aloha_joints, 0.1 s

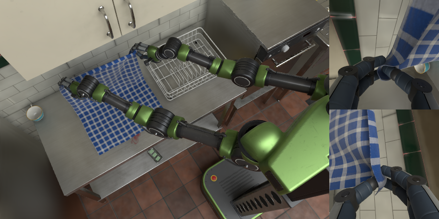R joints -36 70 27 6 -57 4, 824 326 1240, 81 56 -18, 23 -2 97, 0, tips 0 -6 145, 12 2 147, -12 2 147. L joints 34 65 41 -1 -73 -7, 826 714 1239, 83 47 -29, -30 -7 -95, 0, tips 0 5 145, 12 -6 148, -12 -5 147. Torso joints 698. Camera 12 596 2360, 36 -19 -91, -51 -86 -3
[0.593, 1.137, 0.717, -0.019, -1.271, -0.125, 0.00, 0.000, 0.005, 0.145, 0.012, -0.006, 0.148, -0.012, -0.005, 0.147, -0.628, 1.224, 0.468, 0.097, -0.993, 0.077, 0.00, 0.000, -0.006, 0.145, 0.012, 0.002, 0.147, -0.012, 0.002, 0.147, 0.698]

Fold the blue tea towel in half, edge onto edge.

[0.601, 1.078, 0.723, -0.030, -1.274, -0.159, 0.00, 0.000, -0.018, 0.133, 0.012, 0.013, 0.138, -0.012, 0.013, 0.138, -0.641, 1.147, 0.495, 0.095, -0.966, 0.124, 0.00, 0.000, 0.015, 0.133, 0.012, -0.015, 0.138, -0.012, -0.016, 0.138, 0.698]
